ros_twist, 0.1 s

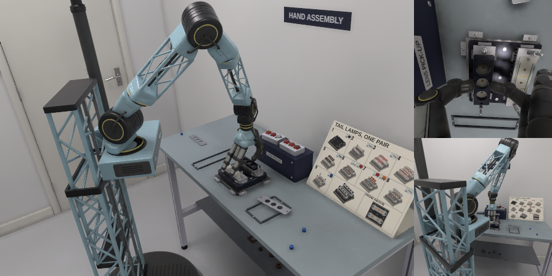R 562 118 77, 1 0 -100, -88 -48 -1, 30, tips 0 -29 158, 30 116 164, 0 25 160, -30 119 162. Base. Camera 405 -1268 936, -1 89 -46, 99 -4 -10

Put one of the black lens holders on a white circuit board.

twist: {linear: {x: 0.003, y: -0.008, z: -0.010}, angular: {x: 0.00, y: 0.00, z: 0.00}}
gripper: {position: 0.014}
thumb: {thumb_x: 0.000, thumb_y: 0.000, thumb_z: 0.000}
index: {index_x: 0.000, index_y: 0.000, index_z: 0.000}
middle: {middle_x: 0.000, middle_y: 0.000, middle_z: 0.000}
ring: {ring_x: 0.000, ring_y: 0.025, ring_z: -0.020}
cmd_vel: {linear: {x: 0.000, y: 0.000}, angular: {z: 0.00}}
